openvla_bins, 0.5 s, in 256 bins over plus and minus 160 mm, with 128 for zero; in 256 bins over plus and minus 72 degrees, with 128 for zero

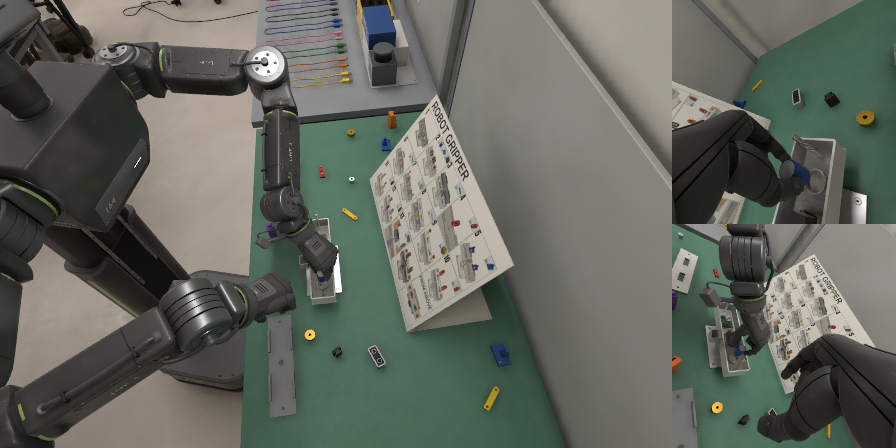R -106 140 663, 6 56 83, 67 -64 38, 29, tips 12 11 105, 12 68 105, 5 37 62, -8 34 56, -18 33 50. L -35 115 891, 6 56 83, -76 -51 40, 9, tips 13 -25 105, 13 -54 106, 5 -38 54, -8 -35 48, -18 -34 44. Base. Camera 912, -7 -56 -83

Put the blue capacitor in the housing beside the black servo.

128 128 128 128 128 128 92 128 128 128 128 128 128 128 128 128 128 128 128 128 128 128 128 134 135 128 128 128 0 128 128 128 128 128 128 128 128 128 128 128 128 128 128 128 128 128 128
